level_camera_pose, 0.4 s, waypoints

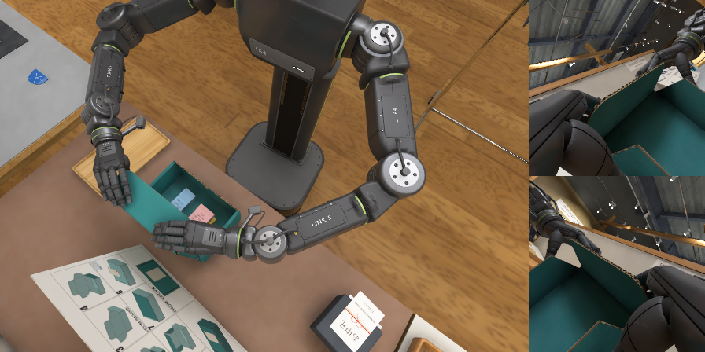R -264 655 257, 25 69 -68, 24 -73 -64, 81, tips 13 -10 103, 18 90 104, 3 89 105, -10 91 102, -23 87 86. L -144 654 161, -72 69 7, 68 73 -7, 81, tips 12 11 103, 18 -89 104, 3 -90 105, -11 -90 102, -23 -88 86. Base. Camera 861, 5 91 42, 100 -6 0
R434664314525569432524427436081t500500500i500500500m500500500r500500500l500500500 L464663290428569507568573493081t500500500i500500500m500500500r500500500l500500500 B500500500

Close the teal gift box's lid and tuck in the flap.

R434664314525569432524427436071t500504501i500493503l500501500 L464664290427568507568573493081t500496501i500501501r500501500l499500500
